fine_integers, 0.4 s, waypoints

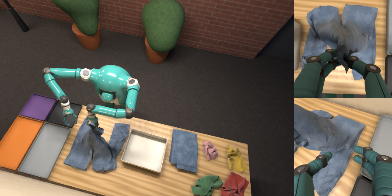R 475 -230 1032, 61 35 -71, 50 -87 0, 46, tips 0 -32 145, 12 31 147, -12 31 146. L 480 -7 1089, 39 0 -92, -1 -100 -1, 0, tips 0 8 144, 12 -9 146, -12 -5 146. Base. Camera 836 486 2483, -48 -6 -87, -23 97 5
47507,-23002,103157,-26419,-7028,-10919,4635,0,-3231,14522,1151,3122,14654,-1152,3106,14628,47975,-743,108903,-30753,103,-6158,0,0,794,14418,1152,-884,14636,-1152,-498,14619,0,0,0

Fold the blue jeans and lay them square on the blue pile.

47485,-23016,103136,-26420,-7026,-10913,4610,0,-3215,14522,1151,3152,14610,-1151,3152,14595,50746,-712,115276,-30298,108,-8062,0,0,-1482,13080,1151,1022,13670,-1152,1431,13564,-3,2,0
